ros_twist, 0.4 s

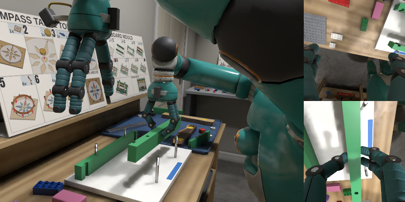R 407 11 997, 0 0 -100, -98 21 0, 15, tips 0 -17 144, 12 16 146, -12 16 146. L 470 337 1149, 0 0 -100, 0 -100 0, 126, tips 0 75 145, 12 -74 147, -12 -74 147. Base. Camera 298 702 1218, 19 -96 -19, -98 -20 5

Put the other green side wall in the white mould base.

right_twist: {linear: {x: -0.040, y: 0.007, z: -0.010}, angular: {x: -0.01, y: 0.02, z: 0.06}}
right_gripper: {position: 0.000}
right_thumb: {thumb_x: 0.000, thumb_y: 0.000, thumb_z: 0.000}
right_index: {index_x: 0.000, index_y: 0.000, index_z: 0.000}
right_middle: {middle_x: 0.000, middle_y: 0.000, middle_z: 0.000}
left_twist: {linear: {x: 0.000, y: 0.000, z: 0.000}, angular: {x: 0.00, y: 0.00, z: 0.00}}
left_gripper: {position: 0.126}
left_thumb: {thumb_x: 0.000, thumb_y: 0.000, thumb_z: 0.000}
left_index: {index_x: 0.000, index_y: 0.000, index_z: 0.000}
left_middle: {middle_x: 0.000, middle_y: 0.000, middle_z: 0.000}
cmd_vel: {linear: {x: 0.000, y: 0.000}, angular: {z: 0.000}}
